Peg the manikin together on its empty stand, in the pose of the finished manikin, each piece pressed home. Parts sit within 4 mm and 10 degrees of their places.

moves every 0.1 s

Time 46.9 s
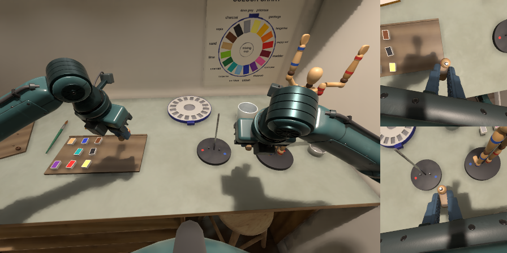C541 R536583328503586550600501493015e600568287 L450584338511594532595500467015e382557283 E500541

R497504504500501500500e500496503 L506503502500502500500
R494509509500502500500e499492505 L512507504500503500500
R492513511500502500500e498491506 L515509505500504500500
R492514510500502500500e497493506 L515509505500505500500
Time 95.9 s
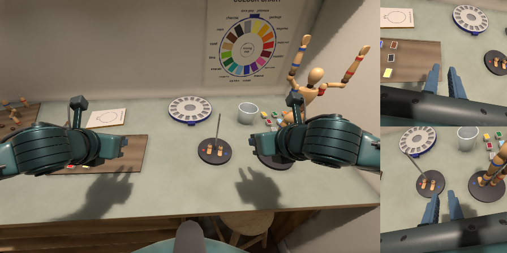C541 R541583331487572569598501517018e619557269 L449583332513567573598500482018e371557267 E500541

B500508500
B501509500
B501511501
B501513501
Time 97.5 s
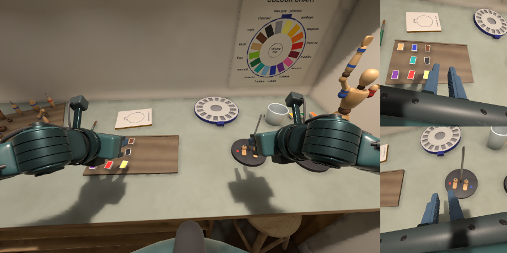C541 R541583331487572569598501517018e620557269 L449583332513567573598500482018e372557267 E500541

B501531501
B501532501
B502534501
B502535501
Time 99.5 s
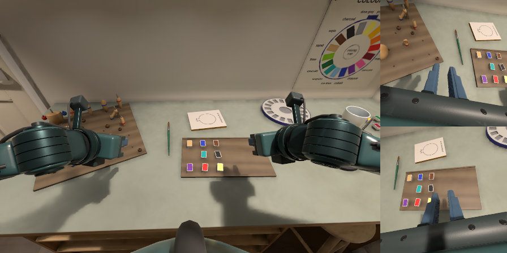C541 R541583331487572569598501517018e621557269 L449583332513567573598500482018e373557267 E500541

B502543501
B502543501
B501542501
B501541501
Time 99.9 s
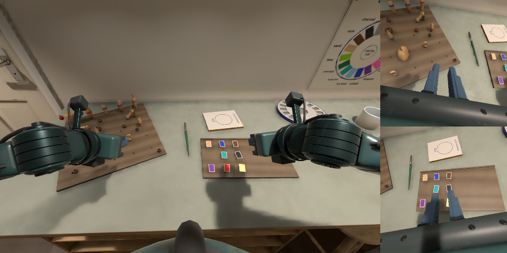C541 R541583331488572569598501517018e621557269 L449583332513567573598500482018e373557267 E500541

B502541501
B502541502
B502540502
B501540501
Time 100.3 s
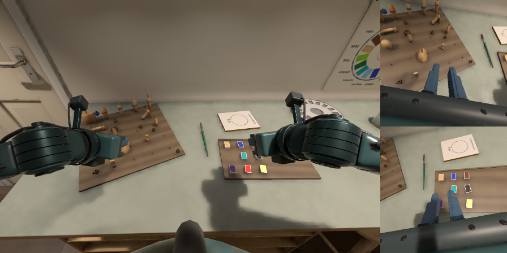C541 R541583331487572569598501517018e621557269 L449583332513567573598500482018e373557267 E500541

B501539501
B501538501
B502537501
B502537501
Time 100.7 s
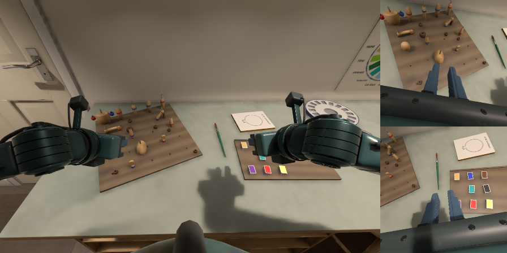C541 R541583331487572569598501517018e620557269 L449583332513567573598500482018e373557267 E500541

B501536501
B501535501
B501534501
B501532501
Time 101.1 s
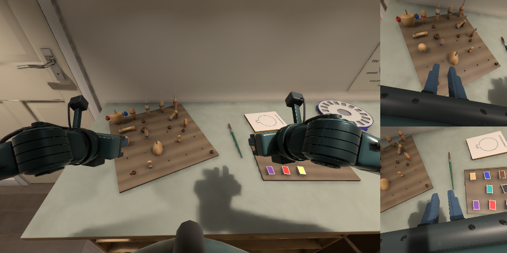C541 R541583331487572569598501517018e620557269 L449583332513567573598500482018e373557267 E500541

B501531501
B501530501
B501529501
B501528501
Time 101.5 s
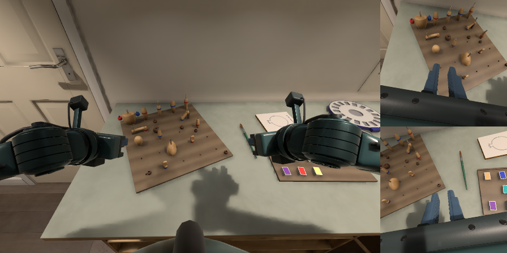C541 R541583331487572569598501517018e620557269 L449583332513567573598500482018e372557267 E500541

B502527501
B501525501
B501523500
B501522500
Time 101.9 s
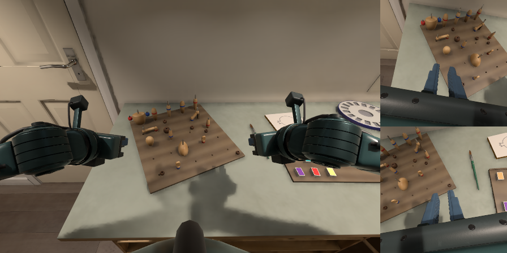C541 R541583331488572569598501517018e618557269 L449583332513567573598500482018e371557267 E500541

B501521501
B501519501
B500517501
B500516500
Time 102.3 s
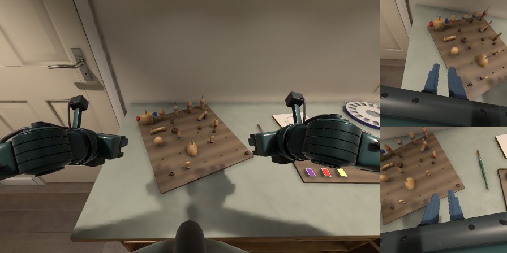C541 R541583331487572569598501517018e619557269 L449583332513567573598500482018e372557267 E500541

B500515500
B501513500
B501511501
B501509501
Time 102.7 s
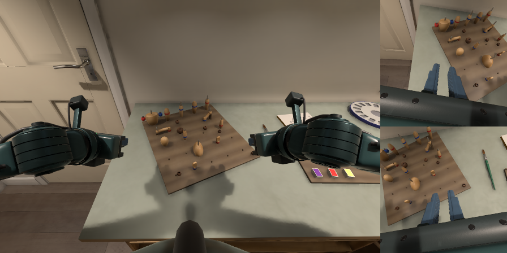C541 R541583331487572569598501517018e619557269 L449583332513567573598500482018e371557267 E500541

B500507500
B500506500
B500504500
hold
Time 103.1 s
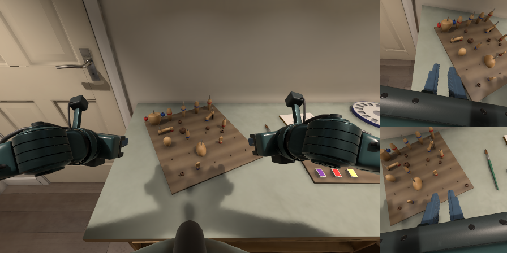C541 R541583331488572569598501517018e619557269 L449583332513567573598500482018e371557267 E500541

hold
hold
hold
hold
R496502507
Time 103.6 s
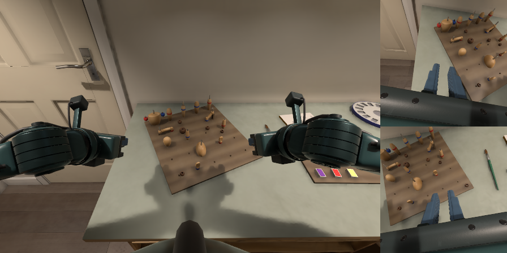C541 R541583331487572569598501517018e618557269 L449583332513567573598500482018e371557267 E500541

R491503514500499500500
R488504519
R487503519500499500500
R486503519500499500500
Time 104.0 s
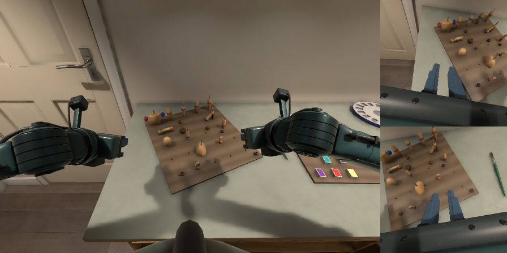C541 R537585338487572568598501518018e614560275 L449583332513567573598500482018e371557267 E500541

R486503519500498500500
R485504520
R485504521501498500500
R483504523
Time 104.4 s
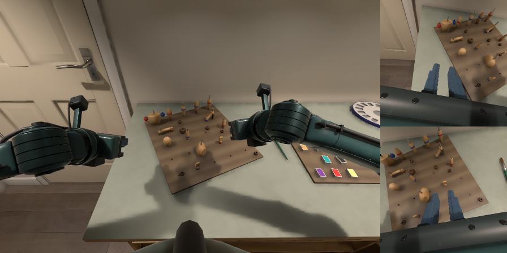C541 R531586346485572568598501521018e607563282 L449583332513567573598500482018e371557267 E500541

R482504524500498500500
R480503526
R480503526500498500500e479500518
R479503527e479499517
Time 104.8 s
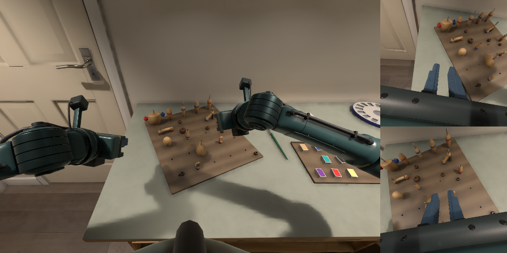C541 R523588357484572567597500523018e599564289 L449583332513567573598500482018e371557267 E500541

R478504528501498500500
R477505529501498500500
R477505530500498500500
R478505530500498501500
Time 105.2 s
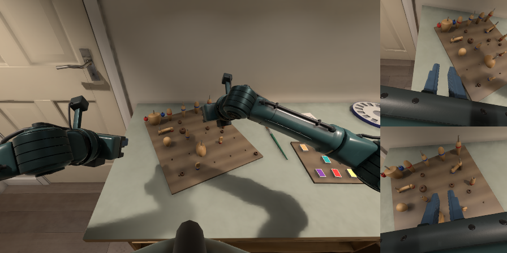C541 R513590370482572567597500526018e588565296 L449583332513567573598500482018e371557267 E500541

R479505531500498501500
R479505531500498500500
R479505530501498500500
R479504528501498500500
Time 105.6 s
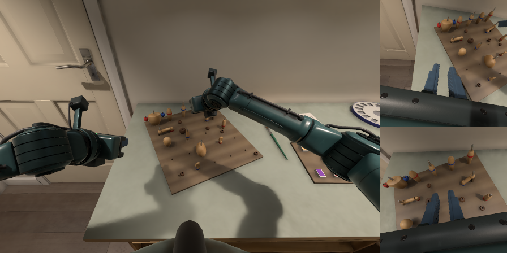C541 R505592383480572567596501528018e576564302 L449583332513567573598500482018e371557267 E500541

R480502528500498500500
R481502526500498500500
R482504525
R484506523501499500500
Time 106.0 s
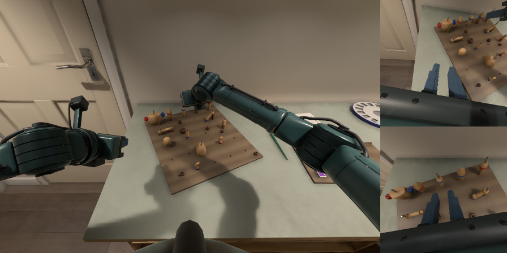C541 R497593393478572566595500531018e563562306 L449583332513567573598500482018e371557267 E500541

R486508521
R488510519500499500500
R490511517
R493513516
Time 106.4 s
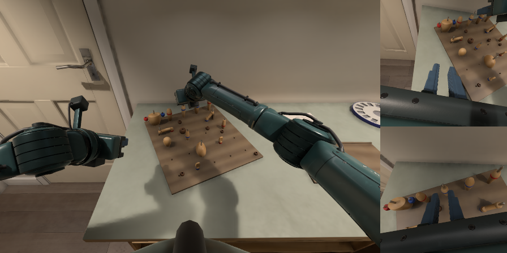C541 R491598402478572566595500532018e551560307 L449583332513567573598500482018e371557267 E500541

R494515515
R496515514
R496514513
R498509508
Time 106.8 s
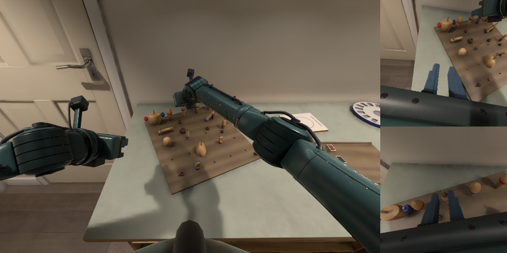C541 R489604408477572566595500532018e539558306 L449583332513567573598500482018e371557267 E500541

hold
hold
hold
R501501501
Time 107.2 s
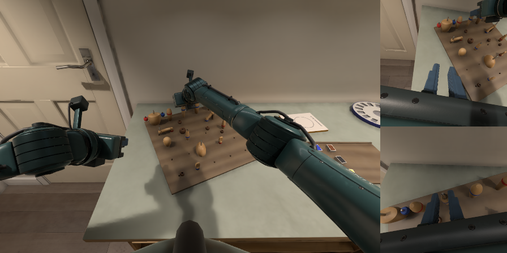C541 R489605409477572566595500532018e537558306 L449583332513567573598500482018e371557267 E500541

R501502501
R501501501
R500500501
hold
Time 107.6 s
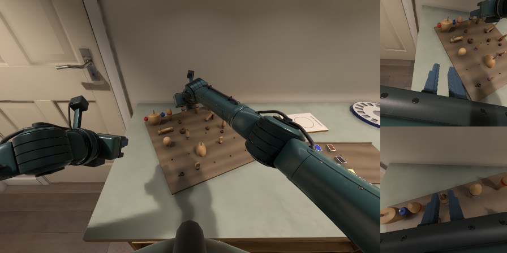C541 R489605410478572566595500532018e536558306 L449583332513567573598500482018e371557267 E500541

hold
hold
R500500500500499500482
hold
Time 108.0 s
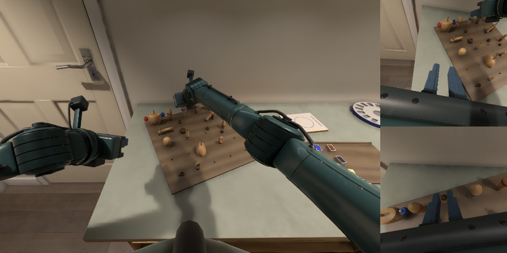C541 R489605410477572566594500533010e536557306 L449583332513567573598500482018e371557267 E500541

hold
hold
hold
R501500500
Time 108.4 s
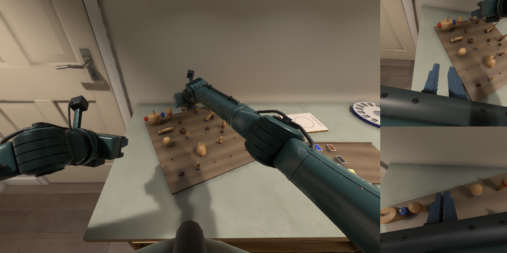C541 R489605410477572566594500533004e536557306 L449583332513567573598500482018e371557267 E500541

hold
hold
R501492500
R501485500
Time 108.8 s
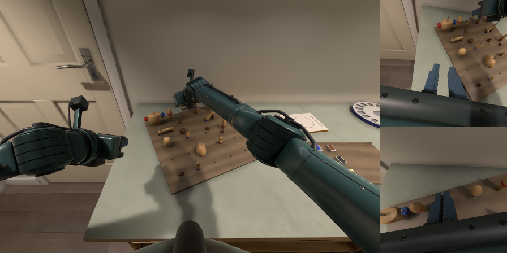C541 R489603410477572566594501533004e537557306 L449583332513567573598500482018e371557267 E500541

R501480499
R500481496
R501481495e518496504
R502481494e518495504
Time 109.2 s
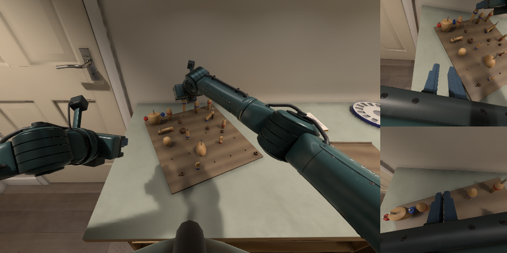C541 R490594408477572566595500533004e543555308 L449583332513567573598500482018e371556267 E500541

R502480493
R502479492
R504479491
R506479489500501500500
